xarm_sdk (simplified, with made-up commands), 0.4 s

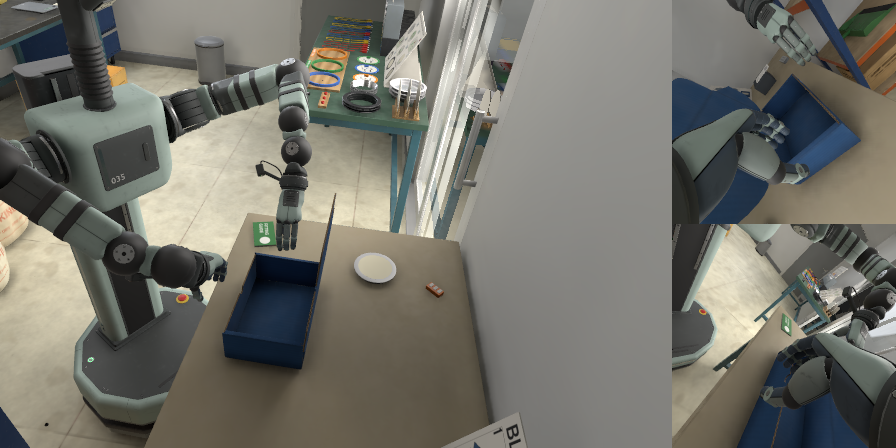R 490 -81 943, -4 8 -100, -44 89 9, 40, tips 13 12 104, 18 65 105, 3 66 105, -11 66 102. L 507 131 948, 5 -7 -100, -60 80 -9, 46, tips 13 -10 105, 18 -70 105, 3 -67 105, -10 -66 102. Base. Camera 1037 -448 1628, -44 65 -62, 78 61 9
right.set_servo_cartesian([490.4, -81.4, 943.3, 174.6, -0.1, -153.6])
right.set_gripper_position(426)
right.move_thumb(12.8, 12.4, 104.0)
right.move_index(17.9, 65.2, 105.4)
right.move_middle(3.3, 65.6, 104.9)
right.move_ring(-10.6, 66.1, 102.4)
left.set_servo_cartesian([507.0, 131.1, 948.3, -175.0, -0.2, -143.1])
left.set_gripper_position(484)
left.move_thumb(12.8, -10.2, 104.7)
left.move_index(17.9, -70.0, 105.1)
left.move_middle(3.3, -67.4, 104.8)
left.move_ring(-10.5, -66.4, 102.0)
base.move(0.0, 0.0, 0.0)

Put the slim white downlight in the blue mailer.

right.set_servo_cartesian([490.4, -81.5, 943.3, 174.6, -0.1, -153.6])
right.set_gripper_position(427)
right.move_thumb(12.9, 12.3, 104.0)
right.move_index(17.8, 64.5, 105.2)
right.move_middle(3.4, 66.1, 104.9)
right.move_ring(-10.5, 65.6, 102.4)
left.set_servo_cartesian([507.1, 131.0, 948.2, -175.0, -0.2, -143.1])
left.set_gripper_position(850)
left.move_thumb(11.6, 30.4, 89.4)
left.move_index(18.0, -110.3, 89.6)
left.move_middle(3.1, -109.9, 91.6)
left.move_ring(-10.6, -110.4, 88.4)
base.move(0.1, 0.1, 0.0)
